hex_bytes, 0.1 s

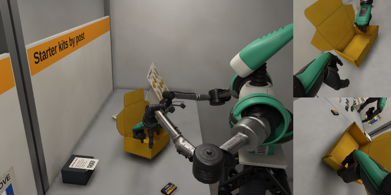R 72 761 1322, -11 99 11, -45 5 -89, 0, tips 17 36 123, 16 56 124, 6 46 62, -10 43 56, -22 42 51. L -1 656 1042, 6 100 -8, 57 -10 -82, 32, tips 15 -14 124, 15 -79 126, 6 -43 75, -10 -40 66, -22 -39 60. Base. Camera 809, 0 38 92, 100 0 0

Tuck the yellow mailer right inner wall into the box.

7FF8007F171C82C824FFF8027DB80F7FD82D80F800800800800800800800800800800800800800800800AA4800800800800800800800800800800800800800800800800800800
